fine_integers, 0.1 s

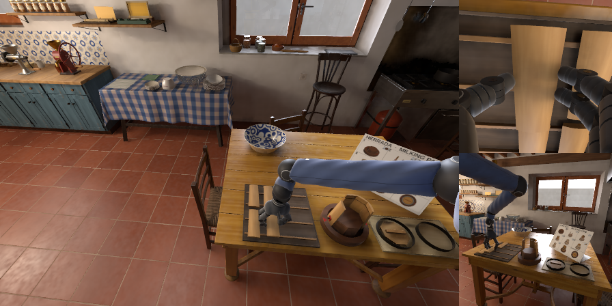R 658 -6 858, 2 1 -100, -26 97 0, 53, tips 0 -38 176, 15 37 178, -15 37 178. Base. Camera 138 26 1738, 70 26 -66, 35 -94 0
65754,-574,85837,-4127,30960,108,5254,0,-3798,17623,1517,3740,17805,-1517,3672,17789,0,0,0

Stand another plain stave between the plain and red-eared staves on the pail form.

65570,-3567,89156,-3966,29832,375,3760,0,-2912,17433,1517,2977,17690,-1517,3002,17684,3,6,0
